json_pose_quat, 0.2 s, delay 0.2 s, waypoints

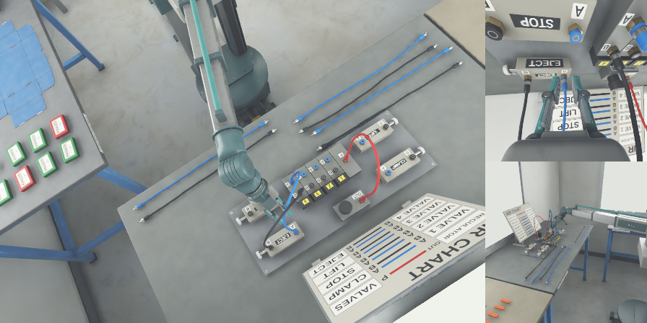R 985 -219 93, 54 17 -83, -17 98 9, 21. Base. Camera 1158 -243 1066, -36 1 -93, 51 84 -19
{"arm": {"position": [0.985, -0.219, 0.093], "rotation": [0.287, -0.070, 0.953, 0.068], "gripper": 0.021}, "base": [0.000, 0.000, 0.000]}

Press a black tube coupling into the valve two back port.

{"arm": {"position": [0.934, -0.210, 0.095], "rotation": [0.183, 0.072, 0.971, 0.135]}, "base": [-0.001, 0.000, 0.000]}
